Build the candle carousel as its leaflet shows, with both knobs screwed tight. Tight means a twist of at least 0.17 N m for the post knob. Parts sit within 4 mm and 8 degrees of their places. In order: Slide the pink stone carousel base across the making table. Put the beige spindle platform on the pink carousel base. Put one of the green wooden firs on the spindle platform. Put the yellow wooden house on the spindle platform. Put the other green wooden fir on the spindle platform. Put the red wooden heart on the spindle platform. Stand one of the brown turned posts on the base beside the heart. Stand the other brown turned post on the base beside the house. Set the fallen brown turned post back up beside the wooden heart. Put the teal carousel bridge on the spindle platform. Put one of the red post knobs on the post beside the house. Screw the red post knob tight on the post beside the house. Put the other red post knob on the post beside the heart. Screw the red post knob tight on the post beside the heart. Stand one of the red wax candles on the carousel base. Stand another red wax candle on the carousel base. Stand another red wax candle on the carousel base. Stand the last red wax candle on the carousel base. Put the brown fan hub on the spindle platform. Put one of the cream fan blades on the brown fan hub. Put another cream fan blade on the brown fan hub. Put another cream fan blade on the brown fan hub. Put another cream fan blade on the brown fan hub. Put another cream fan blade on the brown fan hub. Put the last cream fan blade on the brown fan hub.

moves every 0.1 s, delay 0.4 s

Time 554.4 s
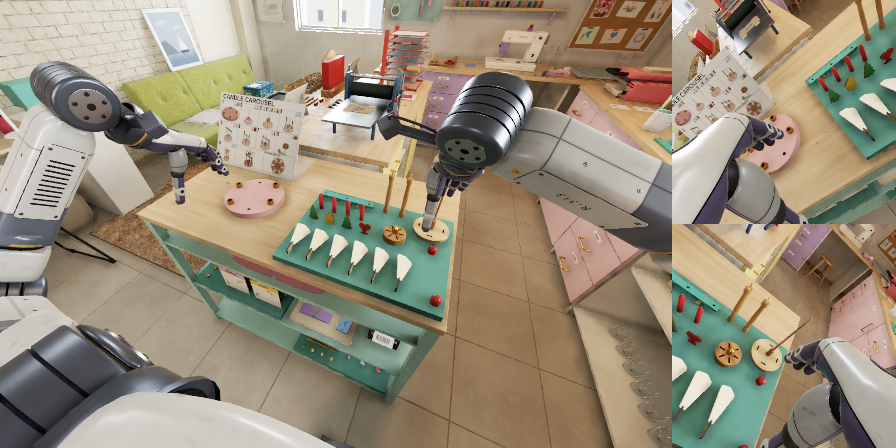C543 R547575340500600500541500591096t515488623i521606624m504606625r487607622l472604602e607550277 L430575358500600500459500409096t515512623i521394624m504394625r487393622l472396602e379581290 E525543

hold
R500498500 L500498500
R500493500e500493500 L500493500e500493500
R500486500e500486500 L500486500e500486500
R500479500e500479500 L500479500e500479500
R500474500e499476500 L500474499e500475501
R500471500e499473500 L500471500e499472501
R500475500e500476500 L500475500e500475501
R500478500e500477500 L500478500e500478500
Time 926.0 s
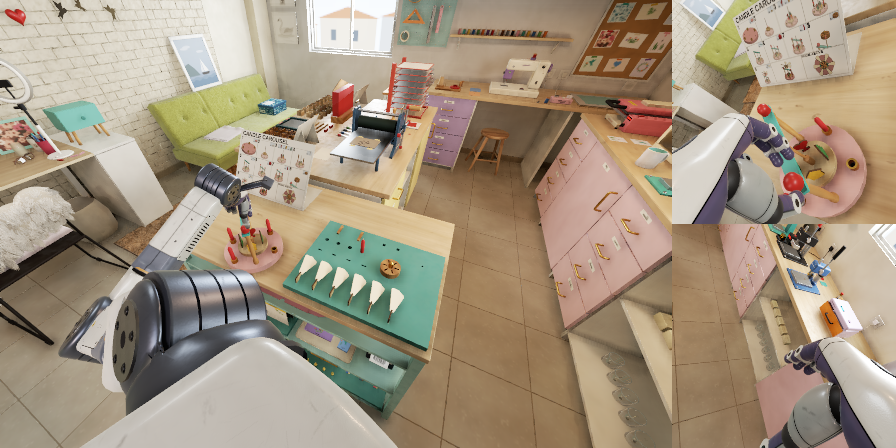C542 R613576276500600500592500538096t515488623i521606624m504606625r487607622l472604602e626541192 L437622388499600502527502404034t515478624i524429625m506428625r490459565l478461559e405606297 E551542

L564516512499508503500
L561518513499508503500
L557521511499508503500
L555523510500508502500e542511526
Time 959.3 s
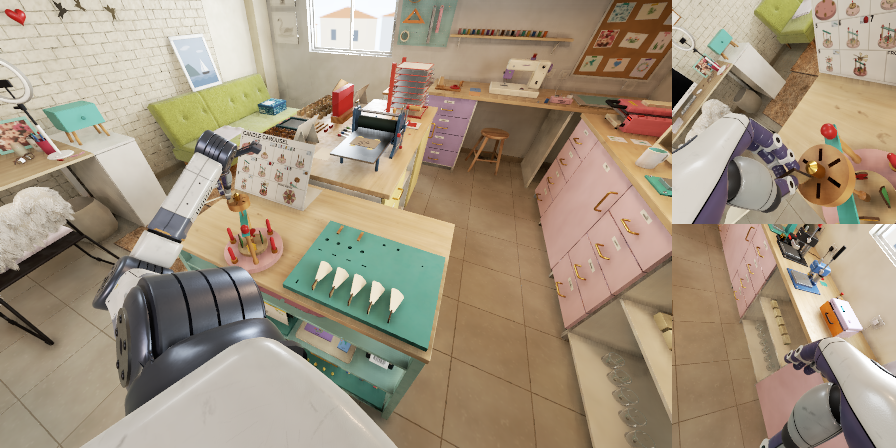C542 R613576276500600500592500538096t515488623i521606624m504606625r487607622l472604602e626541191 L416611405494600503563506423000t515460624i524447625m506446625r490457556l478459551e408600313 E551542

L501506500
L500505500
L500503500
hold
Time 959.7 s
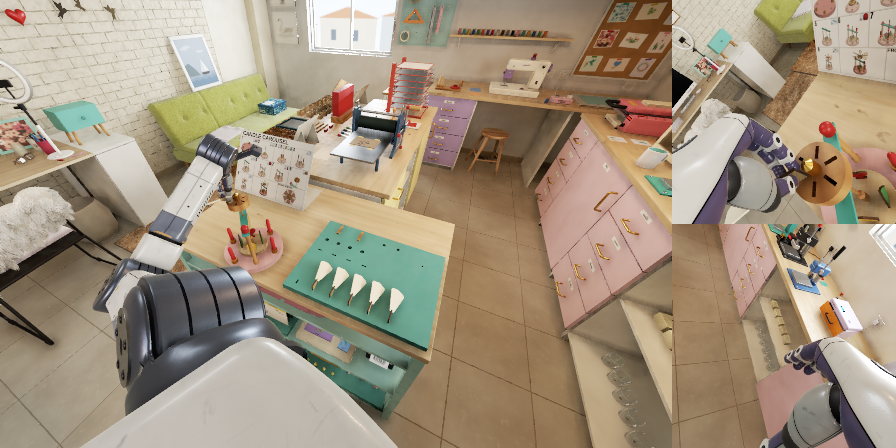C542 R613576276500600500592500538096t515488623i521606624m504606625r487607622l472604602e626541191 L416614405494600503563506423000t515460624i524447625m506446625r490457556l478459551e408601312 E551542

L500500500
hold
hold
hold
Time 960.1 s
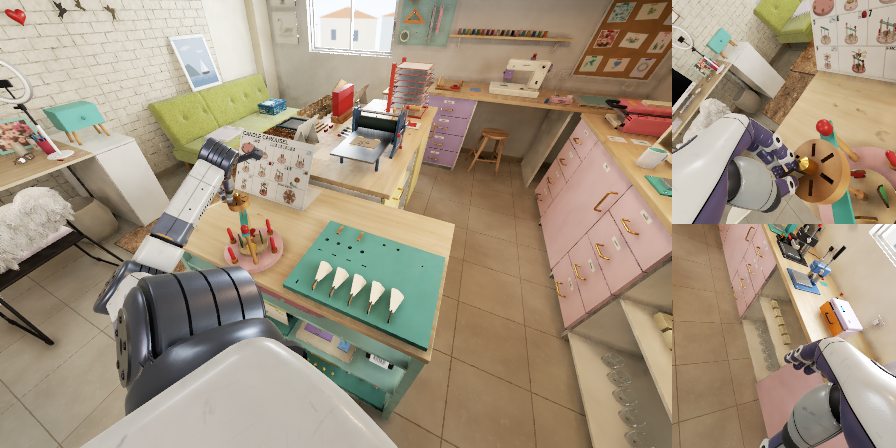C542 R613576276500600500592500538096t515488623i521606624m504606625r487607622l472604602e626541192 L416615405494600503563506423000t515461624i524447625m505447625r490457556l478459551e408601312 E551542

hold
hold
Lt502488496i498507498m500506497
Lt500497499i499502499m500502499
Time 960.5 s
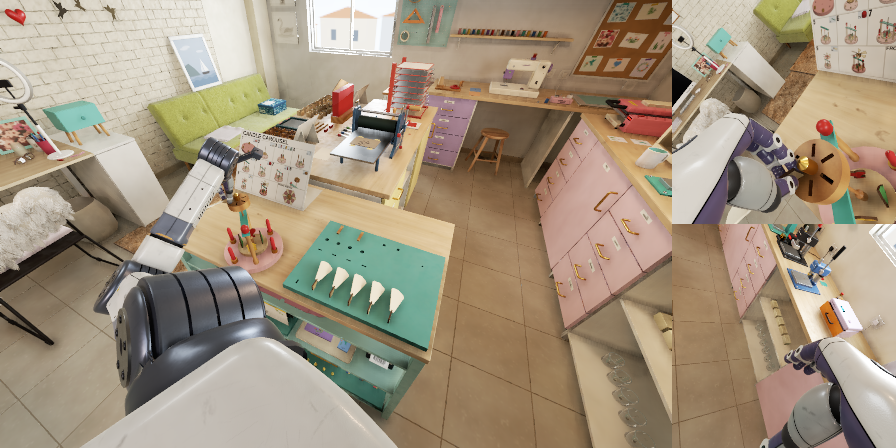C542 R613576276500600500592500538096t515488623i521606624m504606625r487607622l472604602e626541191 L416615405494600503563506423000t515461624i524447625m505447625r490457556l478459551e409601312 E551542

Lt500502500i500499500m500498500
Lt500503500i500496500m500496500
Lt500506500i501493500m500493500r500501501l500500501
Lt500512500i500487500m500488500r500502504l500500503
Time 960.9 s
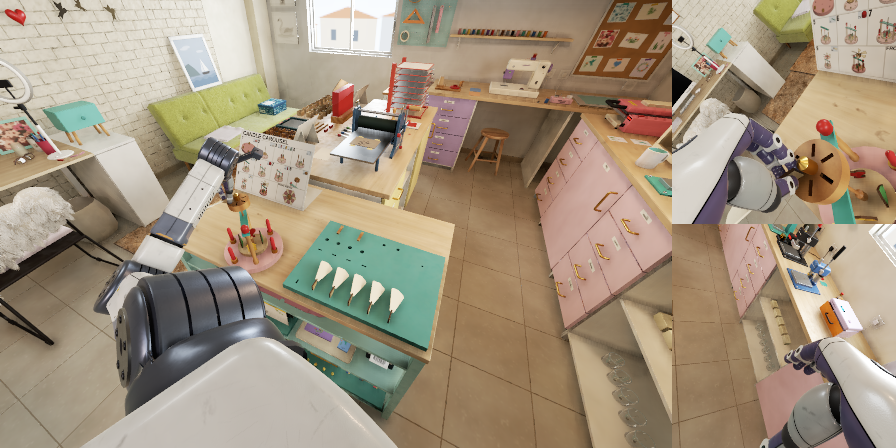C542 R613576276500600500592500538096t515488623i521606624m504606625r487607622l472604602e626541192 L416615405494600503563506423000t515461624i524447625m505447625r490457556l478459551e409601312 E551542

Lt500509500i500490500m501490500r500501503l500501503
Lr500501506l501502505
Ll500501503
Ll500500503
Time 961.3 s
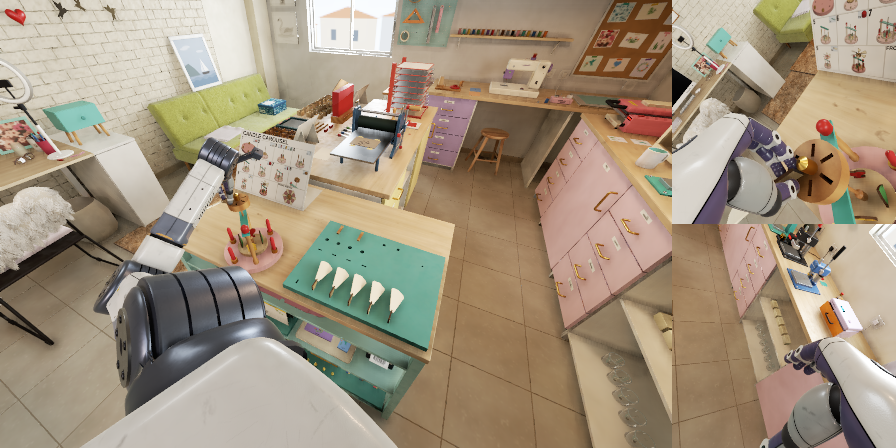C542 R613576276500600500592500538096t515488623i521606624m504606625r487607622l472604602e626541191 L416615405494600503563506423010t515466624i524441625m505441625r490458557l478459552e409601312 E551542

Lr500500502l500500502
Lr500500502
L500497500r500500502l501500501
L500489500l501500501
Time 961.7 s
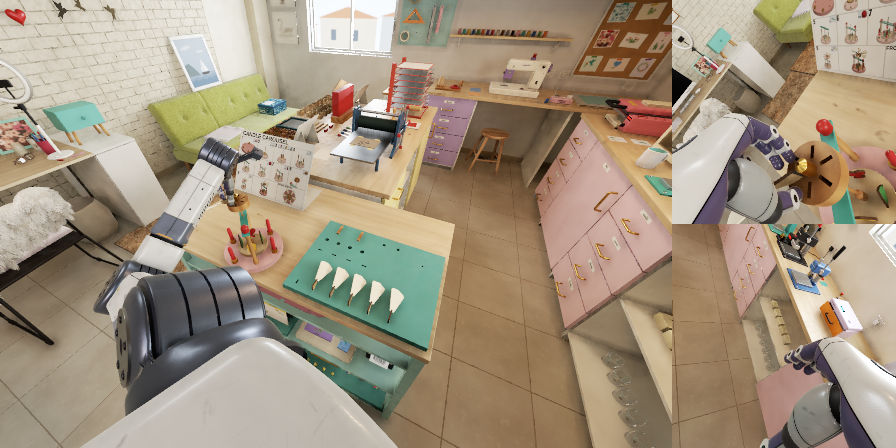C542 R613576276500600500592500538096t515488623i521606624m504606625r487607622l472604602e626541191 L416615405494600503563506423026t515474624i524433625m506432625r490459563l478460557e409601312 E551542

L502480500500503500500r500501501
L506475497500511500500l500501501
L510476493500521499500
L515482489499530499500
L519490486499536499500
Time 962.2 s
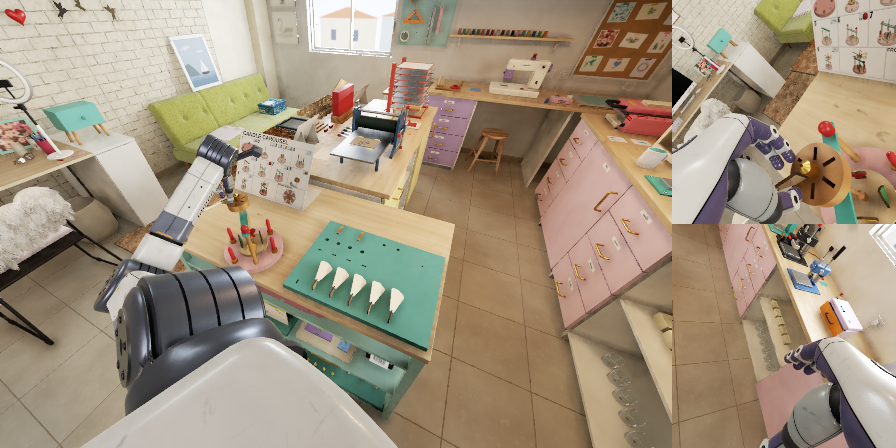C542 R613576276500600500592500538096t515488623i521606624m504606625r487607622l472604602e626541191 L416613405494600503563506423026t515474624i524433625m506432625r490459565l479460559e409601312 E551542

L523497483500538499500e495507482
L527503480500540498500
L530510476499540498500
L532517473499539498500
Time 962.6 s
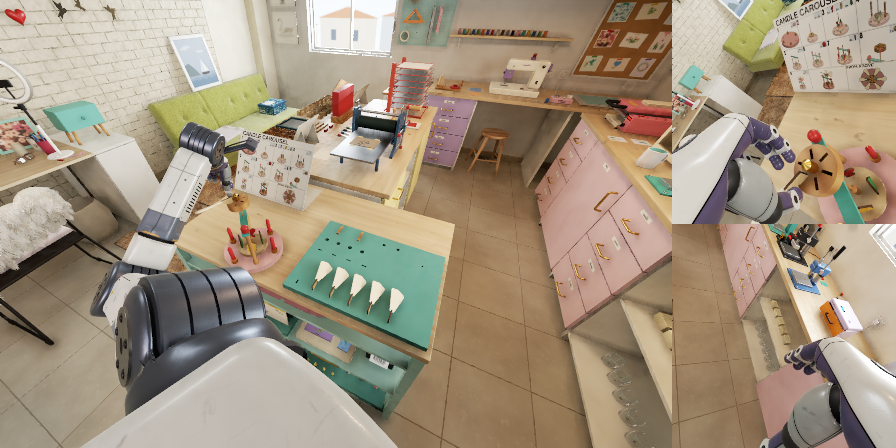C542 R613576276500600500592500538096t515488623i521606624m504606625r487607622l472604602e626541192 L421604402496600504536505407026t515474624i524433625m506432625r490460566l478461560e407600311 E551542

L535524470499539499500
L538529469498539499500
L540534470498540499500
L542538470498540499500
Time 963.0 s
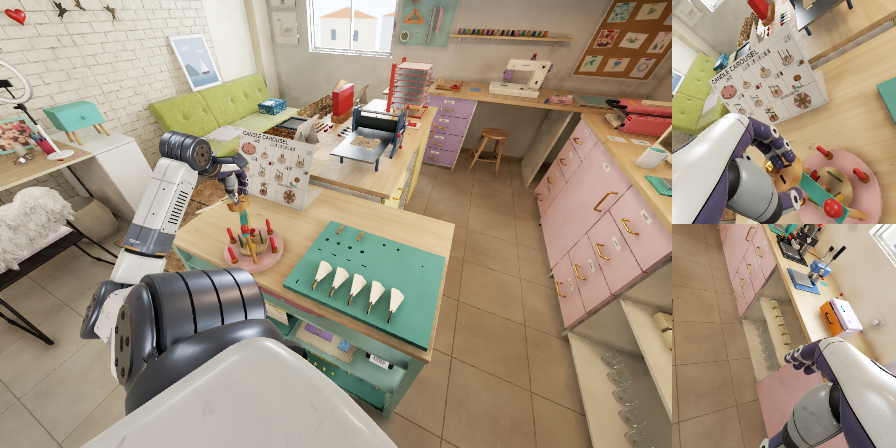C542 R613576276500600500592500538096t515488623i521606624m504606625r487607622l472604602e626541191 L432606393499600504482504402026t515474624i524433625m506432625r490460566l478461560e406604304 E551542

L542542471498539499500
L542545472498539499500
L541547475498539499500
L539547479498538500500
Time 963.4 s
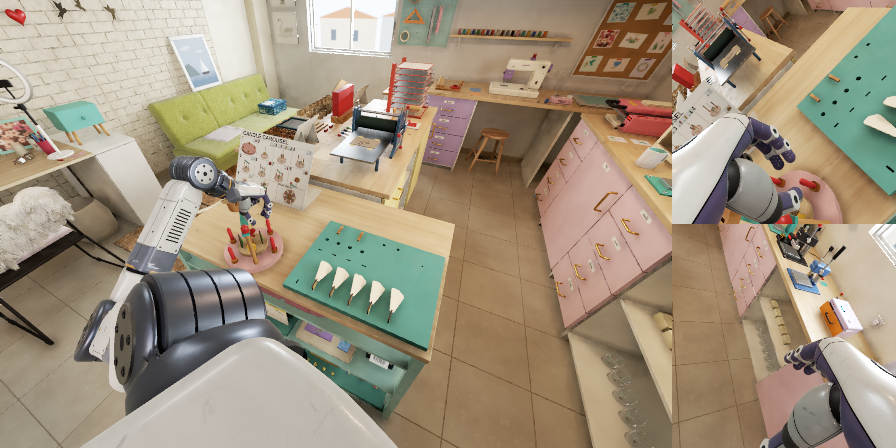C542 R613576276500600500592500538096t515488623i521606624m504606625r487607622l472604602e626541192 L447618381502600502433503425026t515474624i524433625m506432625r490460566l478461560e407608297 E551542

L538547482498539500500
L537547484498539501500
L534545488499538501500
L529541492500534500500
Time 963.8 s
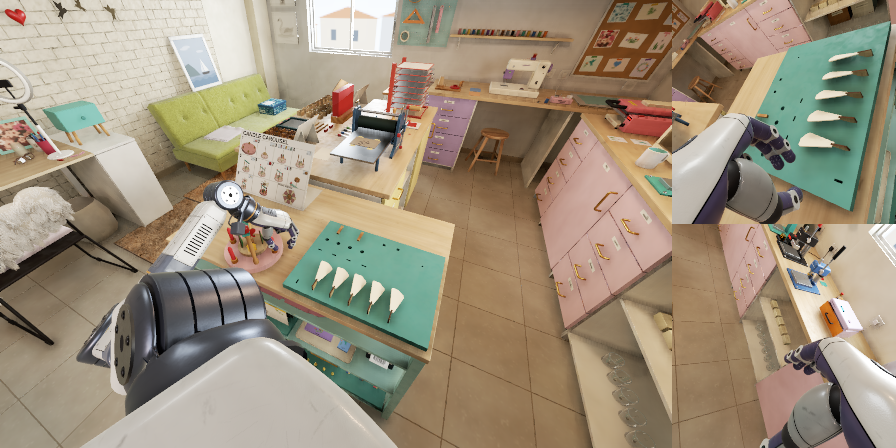C542 R613576276500600500592500538096t515488623i521606624m504606625r487607622l472604602e626541192 L464635371502600499404502470026t515474624i524433625m506432625r490460566l478461560e409611295 E551542

L522531496500525500500
L515521499500516500500
L507510500500508500500
L502503500
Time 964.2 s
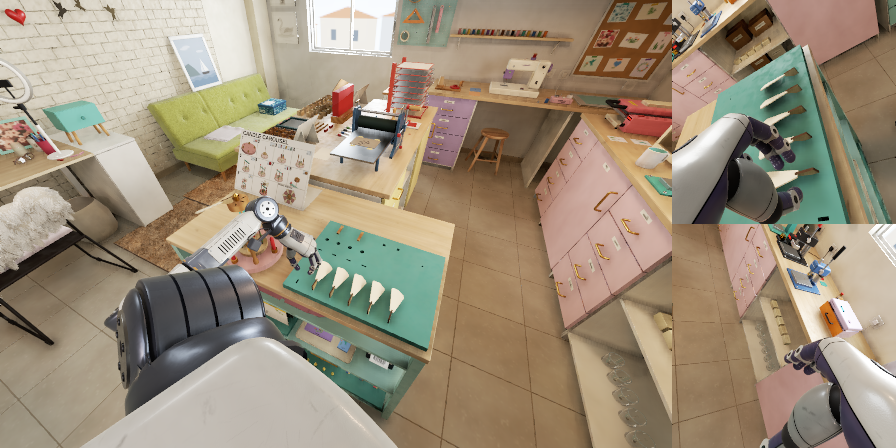C542 R613576276500600500592500538096t515488623i521606624m504606625r487607622l472604602e626541191 L478654365499600497403500524026t515474624i524433625m506432625r490460566l478461560e413611305 E551542

hold
hold
L501510500t500498500i499501500m500502500
L501521500t500496500
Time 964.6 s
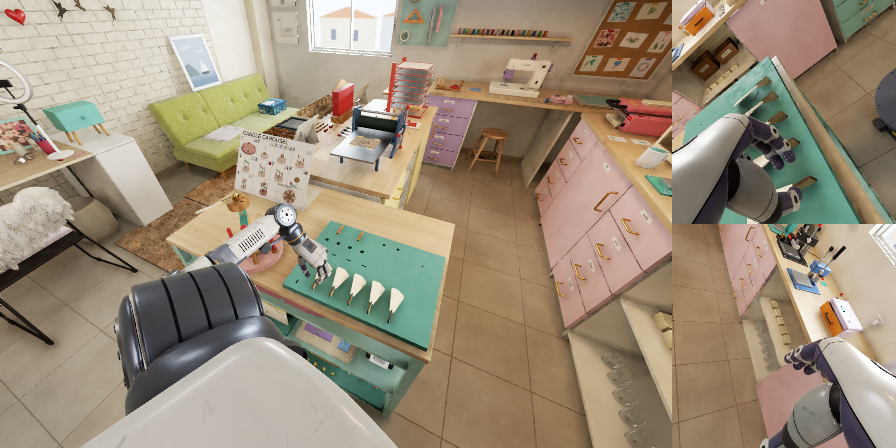C542 R613576276500600500592500538096t515488623i521606624m504606625r487607622l472604602e626541191 L483661364499600497410500543026t515474624i524433625m506432625r490460566l478461560e418611313 E551542

L501525500t501486497i499506499m500506498r500499498l501499498
L501521500t500496499i500501500m500502499r500499500l501500500
L501513500t501489497i500506499m500506498r500500498l500500498
Lt500507502i501498501m500498502r500500501l500500501
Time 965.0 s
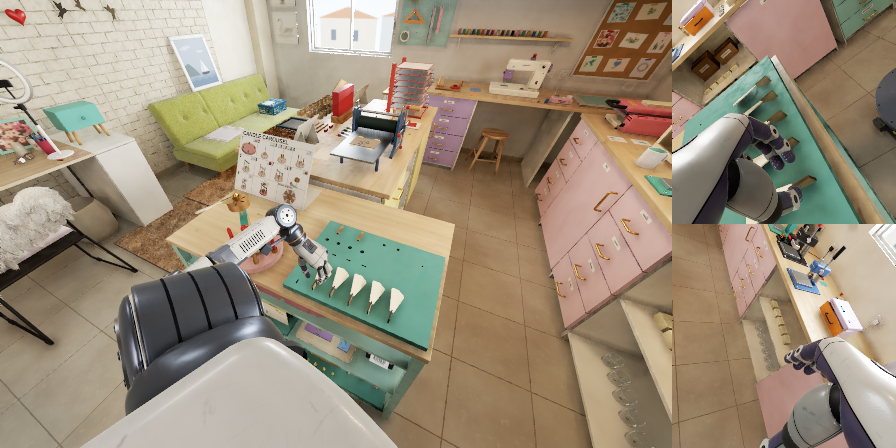C542 R613576276500600500592500538096t515488623i521606624m504606625r487607622l472604602e626541192 L483664364499600497410500543024t515473624i524433625m506433625r490460566l478461560e419612313 E551542

Lm500497502
Lt499509502
Li500499500
hold
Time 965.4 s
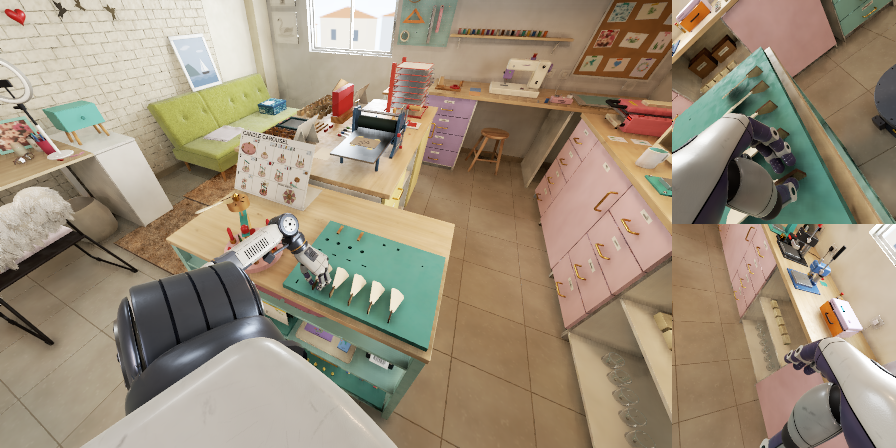C542 R613576276500600500592500538096t515488623i521606624m504606625r487607622l472604602e626541191 L484671364499600497410500543009t516462622i523438624m506439623r490460565l479461558e421614312 E551542

Lt500494500i500505500m500505500
Lt500494500
Lt500495500i500505500m500506500
Lt500495500i500505500m500506500
Lt500496500i500505500m500506500
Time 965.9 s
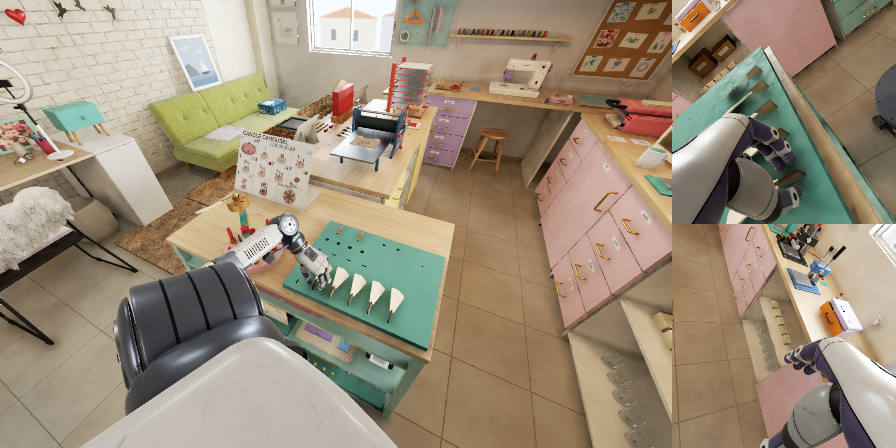C542 R613576276500600500592500538096t515488623i521606624m504606625r487607622l472604602e626541191 L484671364499600497410500543022t515472624i524435625m506435625r490459566l479461559e421614312 E551542

Lt500495500i500505500m500506500
Lt500495500i500506500m500506500
Lt500499500i499503500m500501499
Lt501492497i499503498m500504497r500500499l500500499
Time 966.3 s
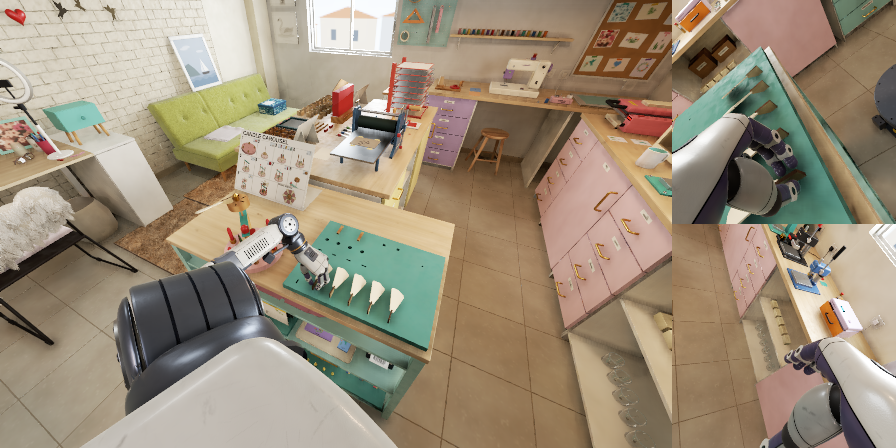C542 R613576276500600500592500538096t515488623i521606624m504606625r487607622l472604602e626541191 L484671364499600497410500543009t515465624i524441626m506442626r490459566l479461559e421614312 E551542

Lt502484493i498505496m499507495r500500497l500500497
Lt502479491i498508496m499509495
Lt502481492r500500497l501499497
L500498499r500500497
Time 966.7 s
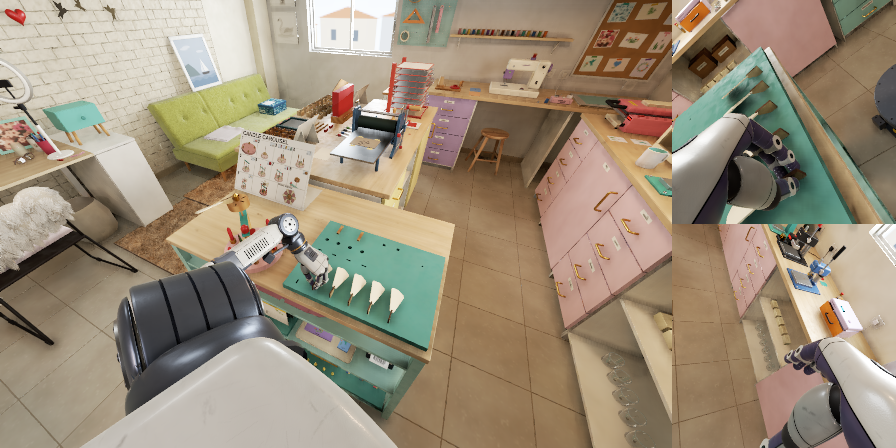C542 R613576276500600500592500538096t515488623i521606624m504606625r487607622l472604602e626541192 L484671364499600497410500543001t515463625i524446626m506447626r490459566l479461559e421614312 E551542

L500490500t502482493l501499498
L500481501500499500500r500500497l500500498
L498475502500497500500
L496473503500494500500r500499497l500500498
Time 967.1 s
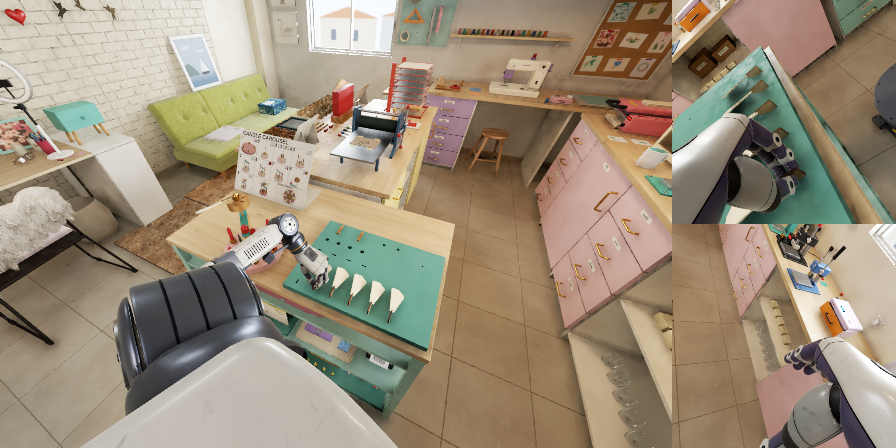C542 R613576276500600500592500538096t515488623i521606624m504606625r487607622l472604602e626541191 L484671364499600497410500543000t515460624i524446625m506447625r490460563l479460556e421614312 E551542

L491469507500489500500
L486463513500485499500
L478458521499480499500r499499498l500499499
L472454528499476499500
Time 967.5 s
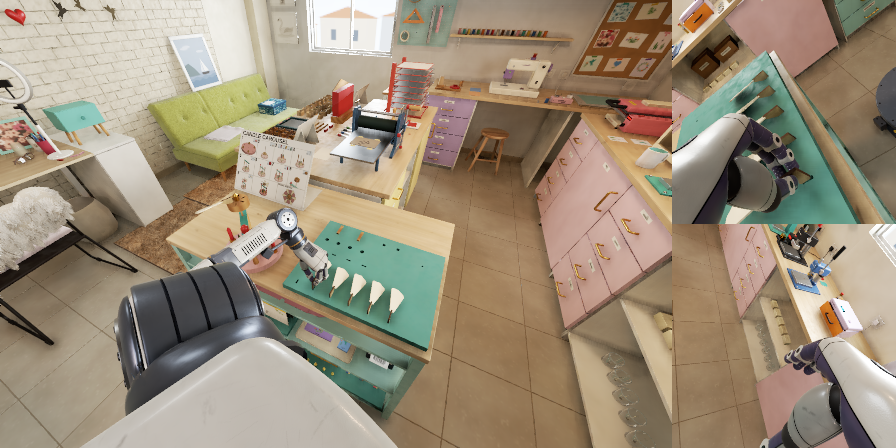C542 R613576276500600500592500538096t515488623i521606624m504606625r487607622l472604602e626541191 L483665365499600497409500541000t515460624i524446625m506447625r490460559l479460554e419612312 E551542

L468454532500475499500
L466455533500476499500
L465456535500478500500
L464457537500479500500
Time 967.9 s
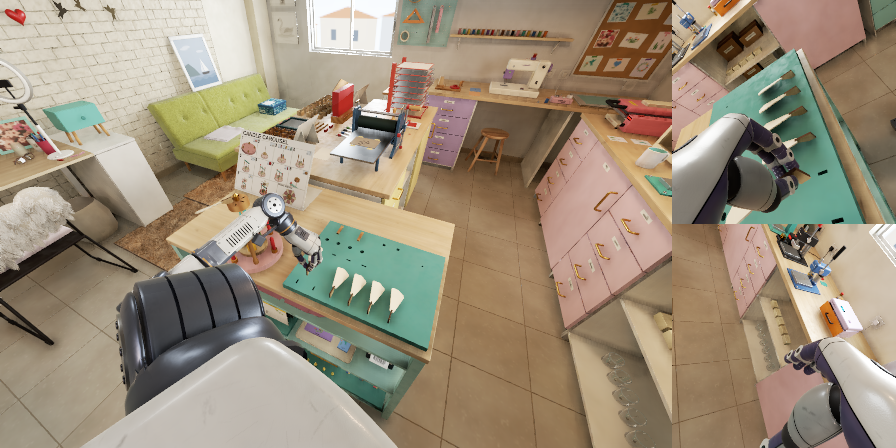C542 R613576276500600500592500538096t515488623i521606624m504606625r487607622l472604602e626541191 L478650370501600497403501523000t515460624i524446625m506447625r490458557l479459552e414609311 E551542

L463460539501480500500
L461461540501480500500
L459464538501480500500
L458466537501479500500
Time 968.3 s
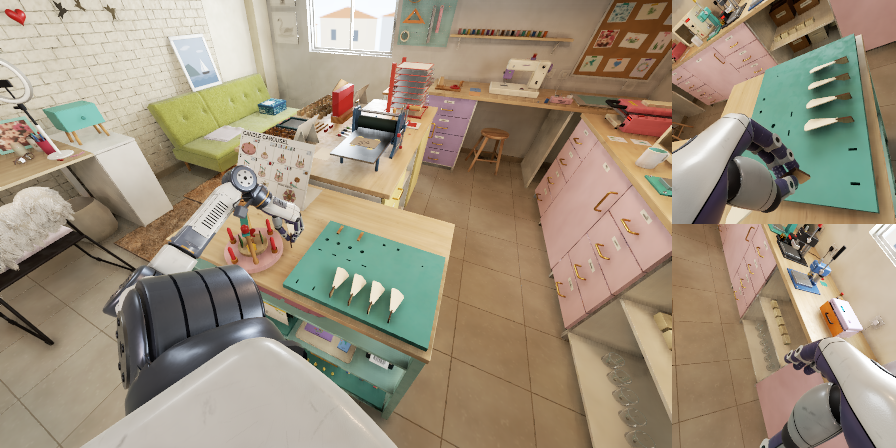C542 R613576276500600500592500538096t515488623i521606624m504606625r487607622l472604602e626541191 L464632383503600497401503489000t515460624i524446625m506447625r490458556l478459552e411604312 E551542

L455469536501477500500
L453472535501475500500
L448478531501471500500e496484506
L447484526502468500500e494490500
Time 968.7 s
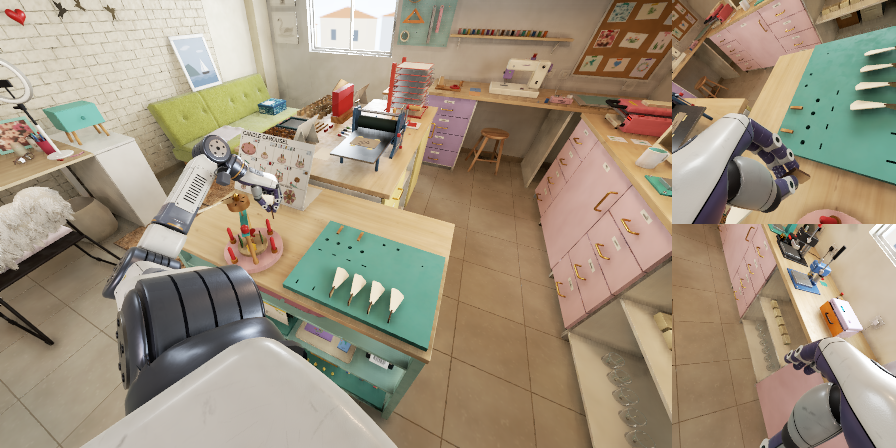C542 R613576276500600500592500538096t515488623i521606624m504606625r487607622l472604602e626541191 L449616398505600499408504462000t515460624i524446625m506447625r490458556l478459552e410597318 E551542

L452496513502467501500
L461506501502469501500
L474514490501478501500
L485517485501487501500
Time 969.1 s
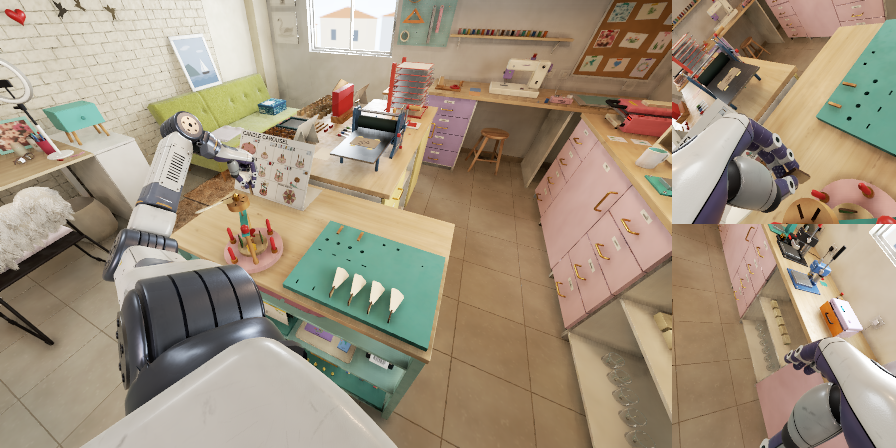C542 R613576276500600500592500538096t515488623i521606624m504606625r487607622l472604602e626541191 L430604412506600501426505433000t515460624i524446625m506447625r490458556l478459552e409590323 E551542

L494513489
hold
hold
L504504498501502500500
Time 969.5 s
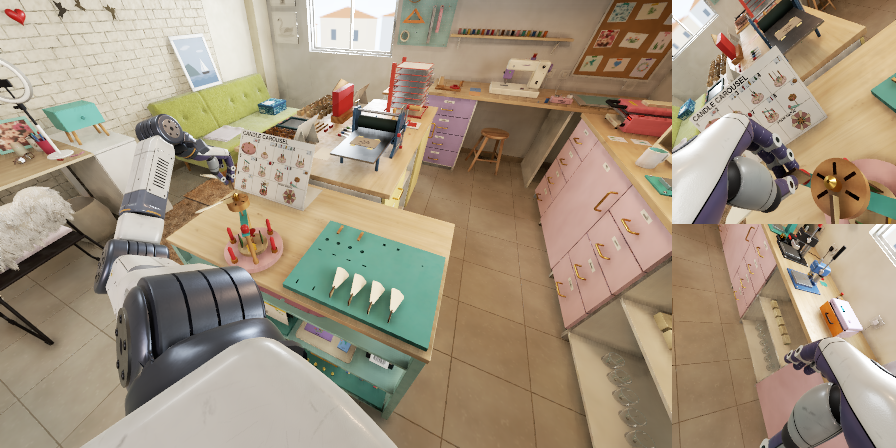C542 R613575276500600500592500538096t515488623i521606624m504606625r487607622l472604602e626541191 L414605414505600505459507409000t515460624i524446625m506447625r490458556l478459552e407593318 E551542

L507507496502504500500
L506507496
Lt501482493r500499499l500500499
hold
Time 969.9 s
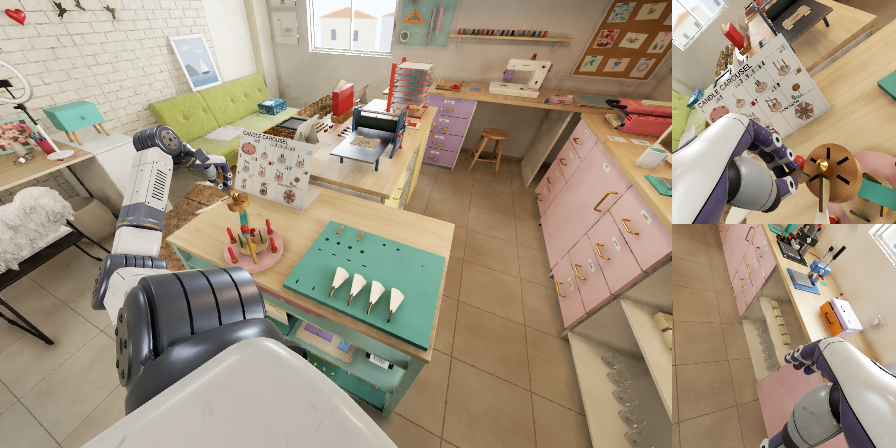C542 R613575276500600500592500538096t515488623i521606624m504606625r487607622l472604602e626541191 L412608411504600506463507407000t515460624i524446625m506447625r490458556l478459552e407597314 E551542

hold
hold
L499499501501501499500
L499500501
